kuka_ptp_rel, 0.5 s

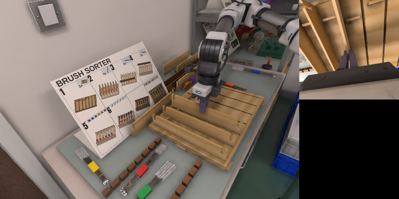R joints 34 102 -90 136 -83 82 -78, 523 190 889, 3 0 -100, 0 -100 0, 5. Torso joints 603. Base. Camera 312 673 1308, 58 -57 -58, -75 -65 -10

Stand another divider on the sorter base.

PTP_REL {A1 -0.09, A2 -0.01, A3 -0.14, A4 0.74, A5 -0.22, A6 -0.18, A7 0.82}
GRIP(0.1)
